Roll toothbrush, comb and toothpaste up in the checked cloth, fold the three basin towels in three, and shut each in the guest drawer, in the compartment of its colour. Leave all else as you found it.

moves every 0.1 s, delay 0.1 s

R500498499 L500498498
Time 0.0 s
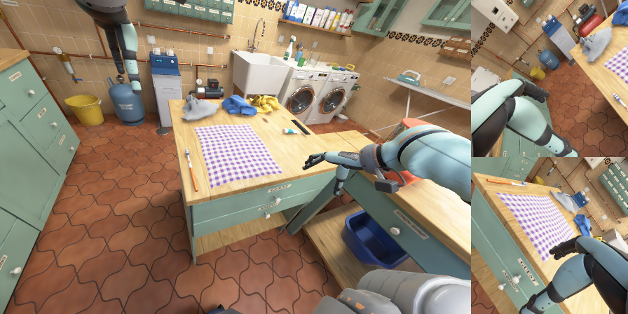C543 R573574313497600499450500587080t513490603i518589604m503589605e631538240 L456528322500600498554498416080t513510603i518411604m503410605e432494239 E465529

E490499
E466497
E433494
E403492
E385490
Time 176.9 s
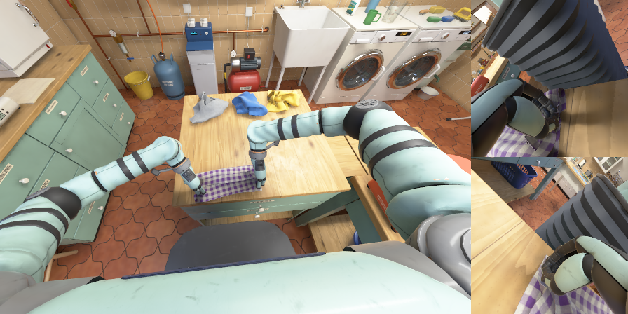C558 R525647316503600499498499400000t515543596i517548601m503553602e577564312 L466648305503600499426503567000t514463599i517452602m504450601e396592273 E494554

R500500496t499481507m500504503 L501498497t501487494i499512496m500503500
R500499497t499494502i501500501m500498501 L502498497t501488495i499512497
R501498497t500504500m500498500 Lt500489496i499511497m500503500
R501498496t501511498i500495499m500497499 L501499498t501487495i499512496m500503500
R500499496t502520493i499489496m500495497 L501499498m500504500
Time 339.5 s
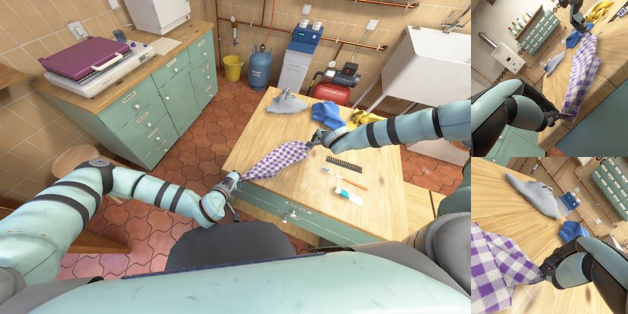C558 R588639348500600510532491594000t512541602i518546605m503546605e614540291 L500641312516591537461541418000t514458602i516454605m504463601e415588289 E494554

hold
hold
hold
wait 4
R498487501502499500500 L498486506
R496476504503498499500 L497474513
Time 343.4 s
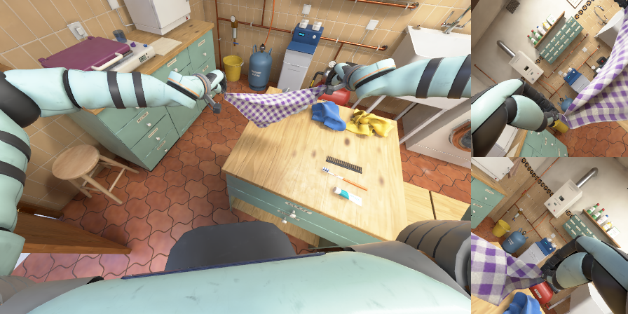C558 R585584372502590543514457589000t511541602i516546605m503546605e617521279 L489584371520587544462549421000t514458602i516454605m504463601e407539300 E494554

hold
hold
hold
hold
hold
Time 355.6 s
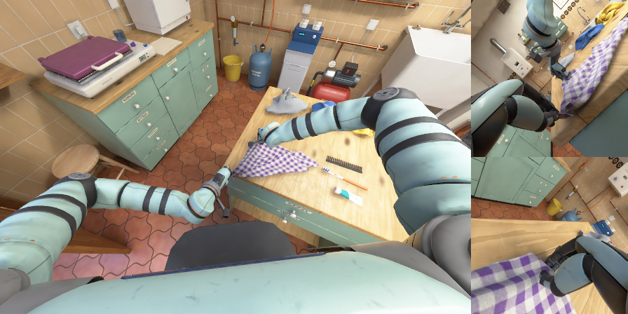C558 R532648358497600503504497600002t514537599i517549602m504555602e583557311 L493640317520587544462549421000t514458602i516454605m504463601e406591281 E494554

Rt500496503i500500501
Rt499495503i500500501m500500502
R500499499t499495502m500500501
Rt499493502i501503501m500502501
Rt499489502i501507501m500504501
Rt499488502i500508501
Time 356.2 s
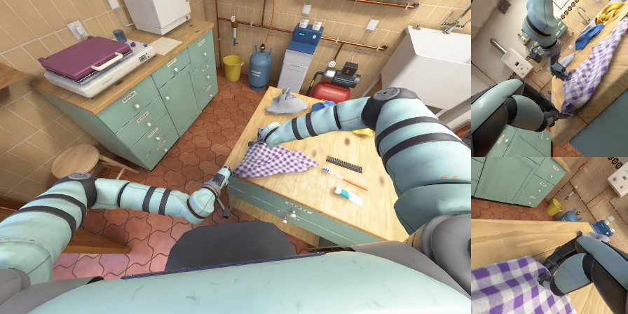C558 R532648358497600503504497600007t513532602i518550604m504553604e583557311 L493640317520587544462549421000t514458602i516454605m504463601e406592282 E494554

Rt500488502m500503501
Rt500489502
Rt500497501m499500500
Rt500505499i500497499m500498499
Rt500500501i500499501m500497500
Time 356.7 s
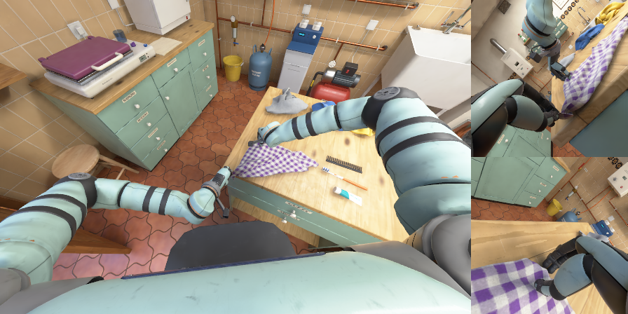C558 R532648359497600503504497600020t513524604i517557605m503557605e583556312 L493640317520587544462549421000t514458602i516454605m504463601e406592282 E494554

Rt500502500i500499500m500499500
Rt501511498i500494499m500496499
Rt502520492i500486495m500493497
Rt504528486i500481492m500489495
Rt503522488i499484493m500490496
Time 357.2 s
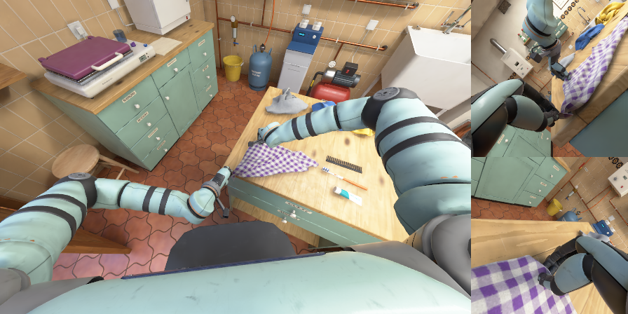C558 R532648358497600503504497600000t514537601i517549603m503550603e583557311 L493640317520587544462549421000t514458602i516454605m504463601e406591282 E494554

Rt502517492i499487495m500494498
Rt502514493i499488495m501496499
Rt503517491i500485494m501494498
Rt503520489i499482492m501492497
Rt503521489
Rt504522487i498481491m500491496
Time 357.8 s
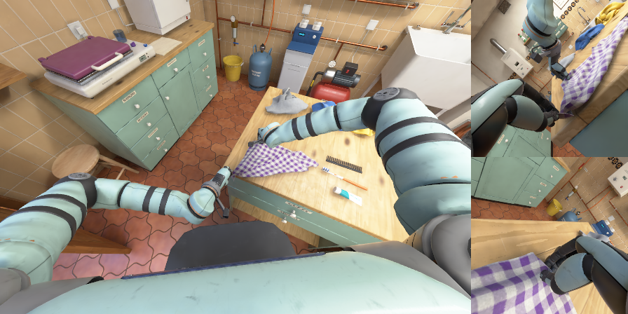C558 R532648358497600503504497600000t513539600i518549604m504548603e583557311 L493640317520587544462549421000t514458602i516454605m504463601e406592282 E494554

Rt504521488i493486494m500490496
Rt504521487i493487494m500489495
Rt505521487i495485493
Rt505522486m501489495
Ri495484492
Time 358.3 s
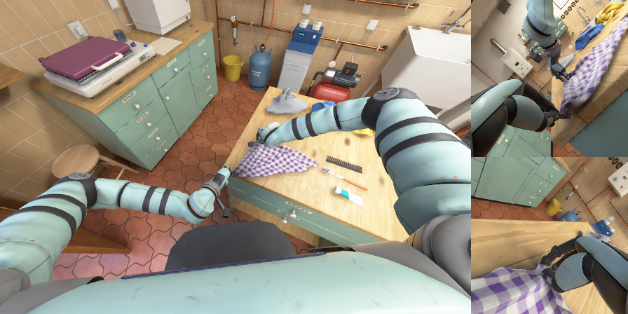C558 R532648358497600503504497600000t512542600i521544603m502547604e583557311 L493640317520587544462549421000t514458602i516454605m504463601e406592282 E494554

Ri498483491
hold
Rm502489495
hold
R500497499t506520489i499485492m503490496
R500493498t506518491i499486493m503491497
R500489498t506517492i499487494m503492497
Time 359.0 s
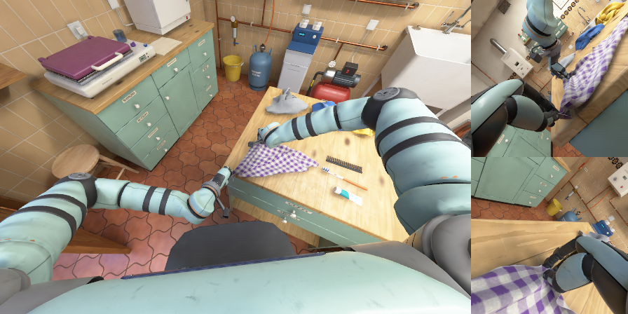C558 R532648358497600503504497600000t510542600i517545603m501546604e583556311 L493640317520587544462549421000t514458602i516454605m504463601e406592282 E494554

R501488498t506516492m501490496
R501488498t506515492
R501487498
R500490498t507515493i501486494
R500495498
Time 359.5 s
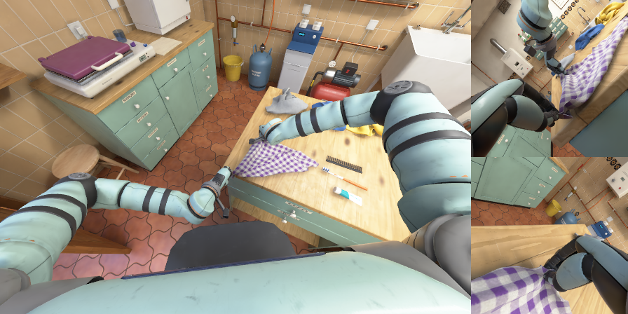C558 R532642358497600503505497600000t508541600i515546604m502548606e585552311 L493640317520587544462549421000t514458602i516454605m504463601e406592282 E494554

Rt507515493i502487494
Rt508515493
hold
hold
hold
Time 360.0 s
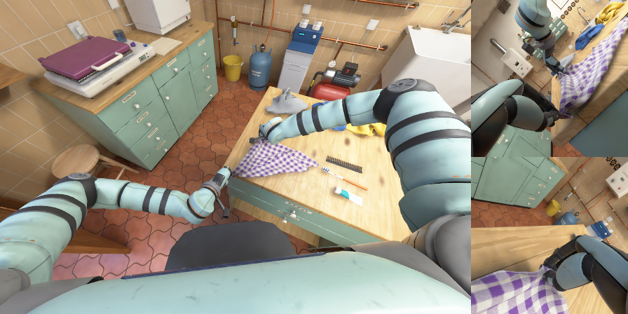C558 R532641357497600503505497600000t509541601i518544604m502548606e585552311 L493640317520587544462549421000t514458602i516454605m504463601e406592281 E494554

R500482499502501500500e502488501 L498484502
R501465498504502500500e506478499 L495469505
R501460497505503500500e508476497 L494464506
R501458498505503500500 L495461506
R501460498504502499500 L494462505e491479508
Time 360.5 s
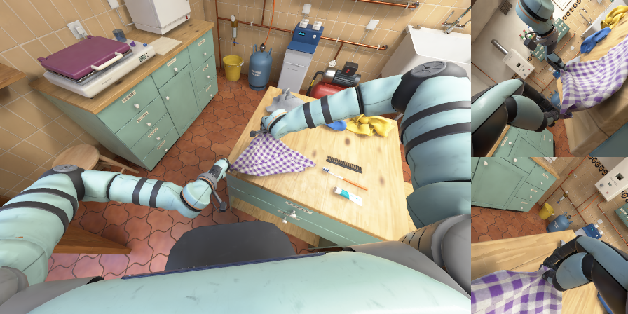C558 R532627357497599510508491599000t509541601i518544604m502548606e588544310 L491627319520587544462549421000t514458602i516454605m504463601e403586284 E494554

R501461498505502499500 L494463505e491477508
R502462498505502500500 L494464506e492476508
R502463497504502500500 L493464507e492476507
R498465495505502499500 L489465509501496500500e492480504
R494468494505501499500 L486467511501492500500e494484502
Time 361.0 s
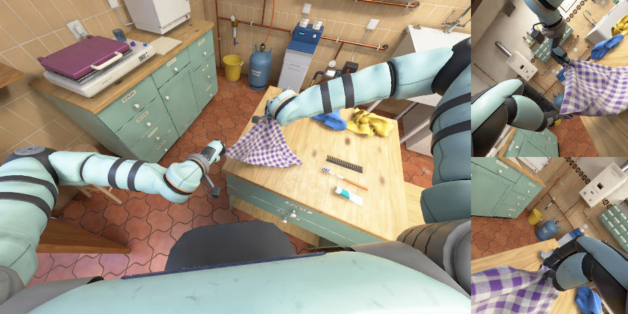C558 R533606356498598519512482598000t509541601i518544604m502547606e592531306 L487607323520587544463549421000t514458602i516454605m504463601e398573288 E494554

R493470494505500500500 L486468512502491500500e496485502
R493471495506500500500 L486469513502491500500e497486503
R493470495506500499500 L486468514502491500500e497485503
R493468495505500499500 L485468514502491500500e497484503
R493467495505500500500 L485468513502491500500e497483503
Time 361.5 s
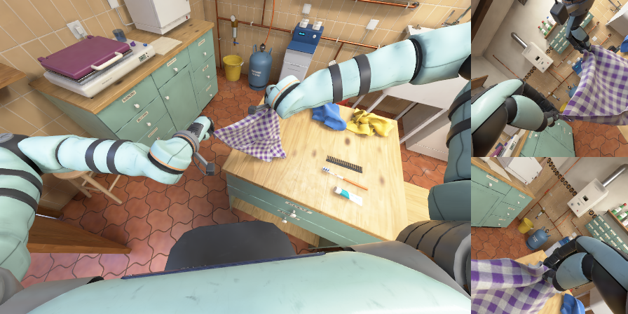C558 R529590354499596529511471595000t509541601i518544604m502547606e592523305 L478590331512586549477551417000t514458602i516455605m504463601e395564289 E494554

R494467495506500500500 L484469512502490500500e498484502
R495467494506500499500 L485468512502490500500e499484502
R495468494506500499500 L485468512501491500500e499483502
R494469493506500500500 L485468512501491500500e498483502
R494469493505500500500 L485467512502491500500e499482502
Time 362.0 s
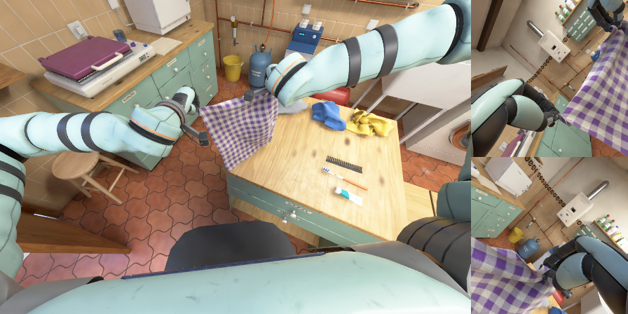C558 R526573352500592540511461591000t509541601i518544604m502547606e592514301 L469573338504585553492553416000t514458602i516454605m504463601e394555291 E494554

R493469494505500500500 L485468513502491500500e500482502
R493468495506500500500 L485469513502491500500e500483501
R494468495506500499500 L484468513502490500500e501483501
R495471494505500499500 L485470512502491500500e501484501
R497483496 L491482506
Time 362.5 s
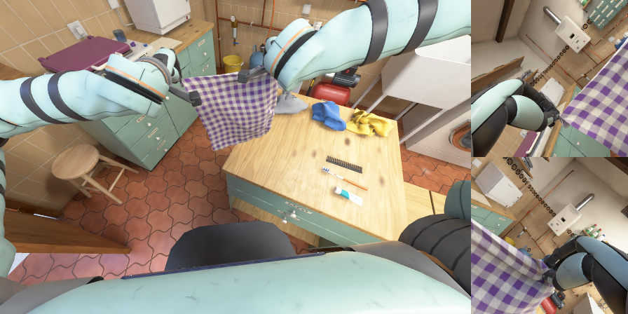C558 R522557350500587549511451587000t509541601i518544604m502547606e590506298 L461556346495583555507555417000t514458602i516454606m504463601e394545291 E494554

R500494499501500500500 L497493501501498501500
hold
hold
L499500499500500500500
hold
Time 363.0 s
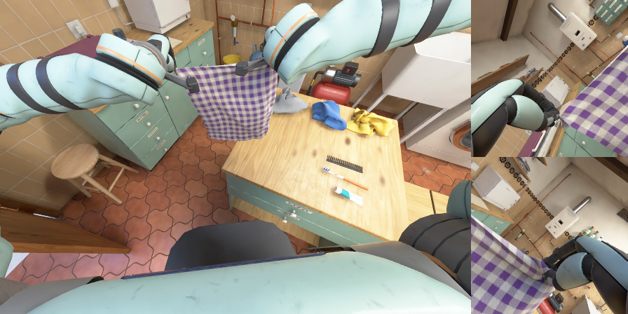C558 R522553349500586550511450586000t509541601i518544604m502547606e590504296 L459552347493583556509556418000t515458602i516454606m504463601e394541291 E494554

L499499498
hold
hold
hold
hold
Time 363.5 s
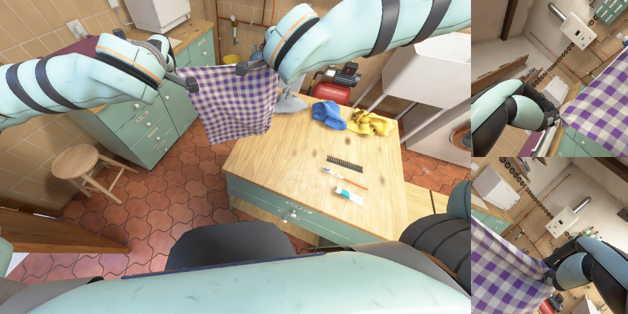C558 R522553349500586550511450586000t509541601i518544604m502547606e590504297 L459552347493583556509556418000t515458602i516454606m504463601e394541291 E494554

hold
hold
hold
hold
hold
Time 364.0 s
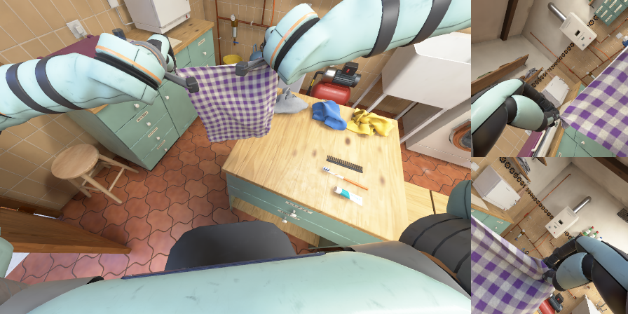C558 R522553349500586550511450586000t509541601i518544604m502547606e590504297 L459552347493583556509556418000t515458602i516454606m504463601e394541291 E494554

hold
hold
hold
hold
hold
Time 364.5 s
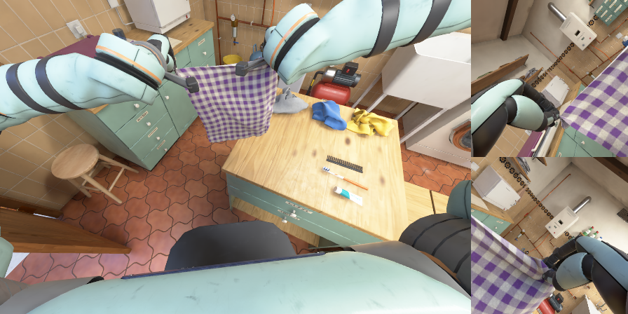C558 R522553349500586550511450586000t509541601i518544604m502547606e590504297 L459552347493583556509556418000t515458602i516454606m504463601e394541291 E494554

hold
hold
hold
hold
hold
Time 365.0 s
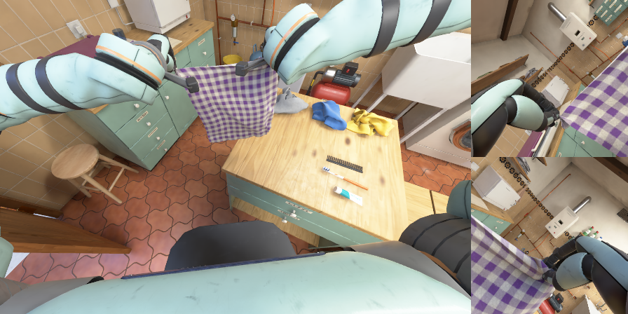C558 R522553349500586550511450586000t509541601i518544604m502547606e590504297 L459552347493583556509556418000t515458602i516454606m504463601e394541291 E494554

hold
B500500498
B501500489
B503500476
B504500462
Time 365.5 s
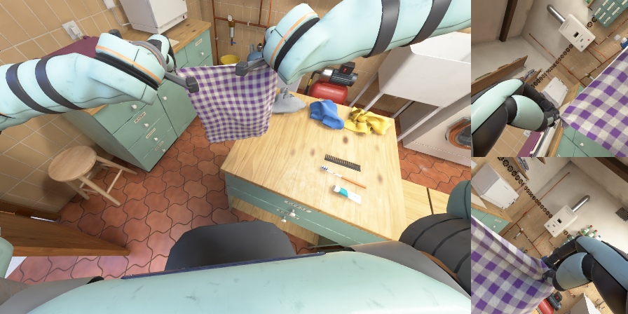C558 R522553349500586551511450586000t509541601i518544604m502547606e589504298 L459552347493583556509556418000t515458602i516454606m504463601e394541290 E494554

B505500450
B507501441
B508501434
B508500429
B508500428
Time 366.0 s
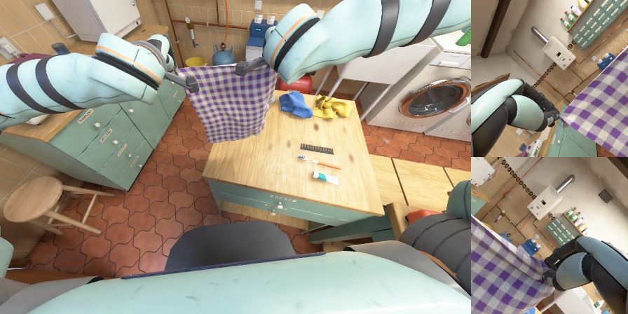C558 R522553349500586550511450586000t509541601i518544604m502547606e588504299 L459552347493583555509556418000t515458602i516454606m504463601e392541288 E494554

B507500431
B507500436
B506500444
B505500455
B504500467
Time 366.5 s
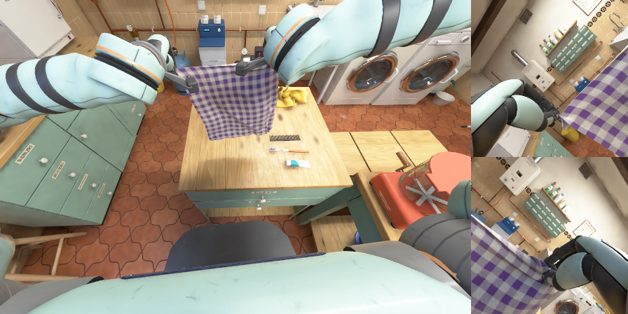C558 R522553349500586550511450586000t509541601i518545604m502547606e588504298 L459552347493583555509556418000t515458602i516454606m504463601e393541289 E494554

B502500481
hold
hold
hold
hold
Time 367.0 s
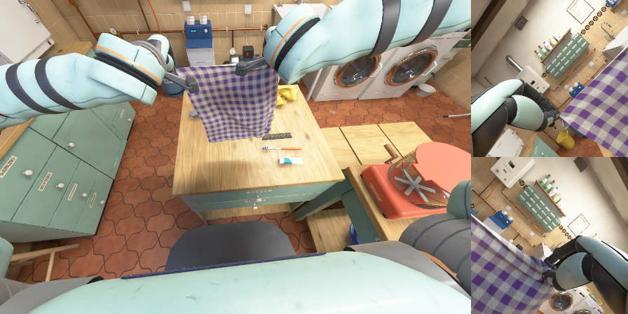C558 R522553349500586551511450586000t509541601i518545604m502547606e590504297 L459552347493583556509556418000t515458602i516454606m504463601e394541291 E494554

hold
hold
hold
hold
R500498498 L500498498
